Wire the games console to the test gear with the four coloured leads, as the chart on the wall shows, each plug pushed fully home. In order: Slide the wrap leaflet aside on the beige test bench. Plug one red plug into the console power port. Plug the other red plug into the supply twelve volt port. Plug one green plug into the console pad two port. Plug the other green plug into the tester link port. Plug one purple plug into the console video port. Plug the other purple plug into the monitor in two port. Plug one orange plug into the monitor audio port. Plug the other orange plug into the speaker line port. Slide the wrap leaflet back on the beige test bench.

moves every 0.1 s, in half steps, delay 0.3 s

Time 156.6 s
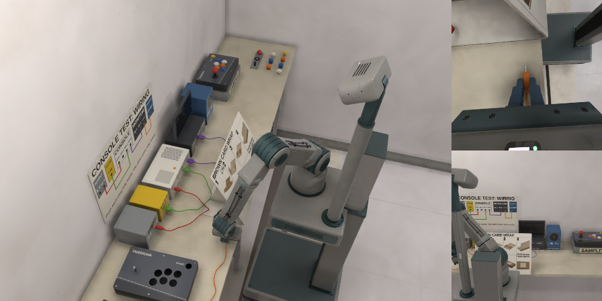C546 R507873483509594534596500473011e539742484

R495442494
R495434494500498500500
R495434494
R493434495
R493434495502498499500
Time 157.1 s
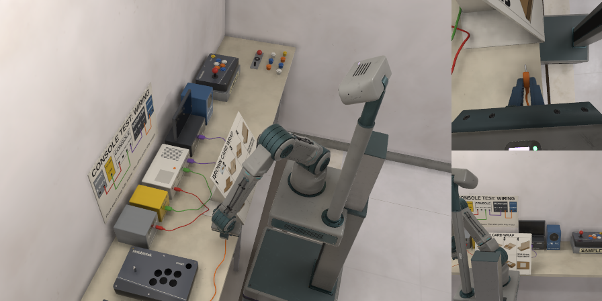C546 R506860482509594534596501473011e544735489

R493434495
R495436494
R493436495500498500500
R493436495500496500500
R492434496
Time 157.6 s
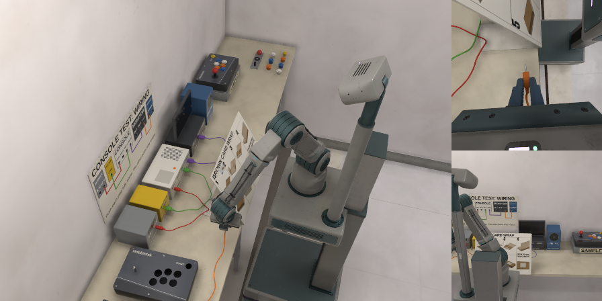C546 R505844480508594534597501475011e550728494

R492434496502498499500
R492434496500498500500
R495436497500496500500
R495434497
R493434498
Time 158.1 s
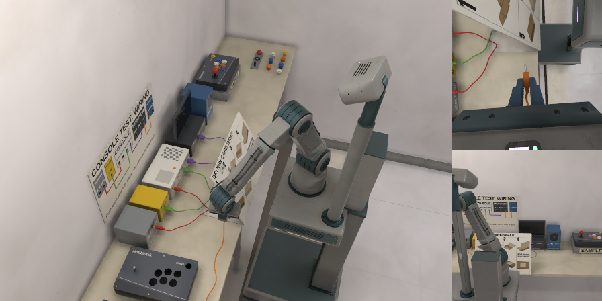C546 R504827479508593535597501477011e556722500

R493436498502498499500
R493436501502496499500
R496436501
R494434502500496500500
R494434502500492500500
